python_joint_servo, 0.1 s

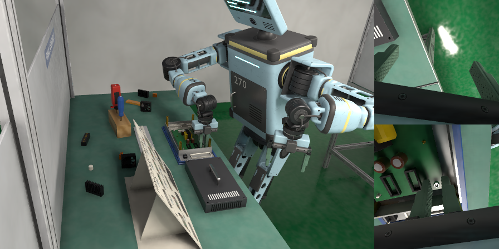R joints 89 11 -103 107 74 -79 21, 320 15 39, -1 1 -100, -98 21 1, 16. L joints 109 102 -96 133 89 -91 79, 262 451 184, 1 1 -100, -74 68 0, 110. Torso joints 500. Base. Camera 1036 1076 806, -45 -76 -46, -88 48 6
right.servo_j([1.559, 0.194, -1.802, 1.874, 1.290, -1.371, 0.371])
right.gripper.move(0.016)
left.servo_j([1.899, 1.774, -1.677, 2.322, 1.550, -1.594, 1.376])
left.gripper.move(0.110)
torso.move(0.500)
base.move(0.000, 0.000, 0.000)

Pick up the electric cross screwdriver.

right.servo_j([1.583, 0.199, -1.777, 1.896, 1.317, -1.395, 0.377])
